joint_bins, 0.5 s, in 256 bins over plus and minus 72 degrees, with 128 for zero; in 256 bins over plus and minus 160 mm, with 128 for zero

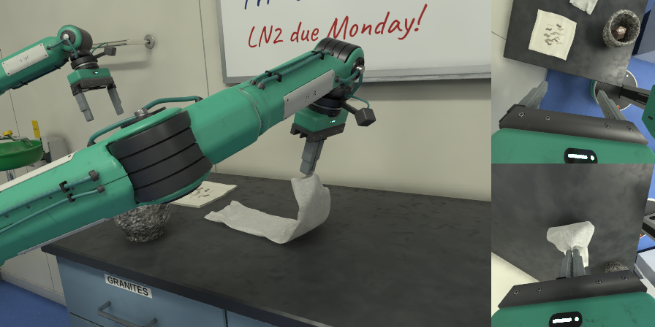R joints -46 119 52 53 124 -103 -86, 591 -627 1009, 6 32 -95, -98 21 1, 3. L joints 118 15 -86 69 -60 93 -25, 620 -19 1105, 2 -31 -95, -100 -8 0, 100. Torso joints 427. Camera -113 -935 1228, 81 52 -26, 52 -85 -8

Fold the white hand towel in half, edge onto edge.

112 127 121 101 144 128 100 0 128 128 128 128 128 128 128 232 128
